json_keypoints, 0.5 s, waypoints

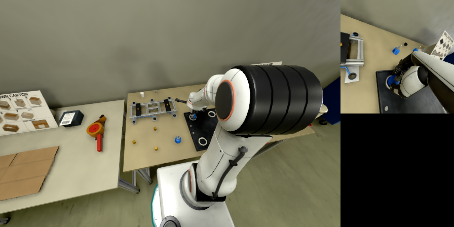R 518 -135 54, -1 0 -100, 78 -62 -1, 29, tips 22 40 176, 34 90 178, 9 91 177, -14 60 80, -31 60 72. Base. Camera 16 142 725, 62 -12 -78, -19 -98 0
{"arm": {"points": [519.0, -134.5, 174.2, 498.9, -119.1, 54.3, 537.5, -149.9, 54.1], "thumb": [21.8, 40.0, 176.0], "index": [33.6, 90.4, 177.5], "middle": [8.9, 91.0, 177.4], "ring": [-14.2, 60.0, 79.5], "little": [-31.3, 59.9, 72.4]}, "base": [0.0, 0.0, 0.000]}

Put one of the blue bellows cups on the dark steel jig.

{"arm": {"points": [518.7, -135.0, 161.1, 504.3, -124.2, 41.2, 531.9, -146.1, 41.1], "thumb": [23.8, 61.7, 170.0], "index": [32.0, 80.6, 174.4], "middle": [8.5, 80.1, 173.4], "ring": [-14.3, 60.3, 79.1], "little": [-30.8, 59.9, 72.4]}, "base": [0.0, -0.1, 0.000]}
